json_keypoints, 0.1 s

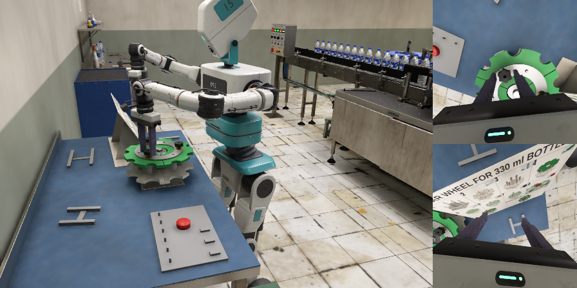R 360 -380 257, 0 0 -100, -64 -77 0, 98. L 483 52 168, 0 0 -100, 31 -95 0, 49. Base. Camera 897 1263 699, -48 -79 -37, -86 52 1
{"right": {"points": [359.8, -379.0, 377.5, 397.5, -334.0, 257.3, 322.2, -425.1, 257.6]}, "left": {"points": [483.1, 51.2, 287.8, 494.0, 18.7, 167.6, 472.5, 84.7, 167.9]}, "base": [0.0, 0.0, 0.000]}

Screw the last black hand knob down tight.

{"right": {"points": [360.0, -378.8, 377.7, 397.8, -333.8, 257.5, 322.4, -424.9, 257.9]}, "left": {"points": [483.7, 52.4, 287.9, 508.7, 28.2, 167.9, 457.9, 75.5, 167.8]}}
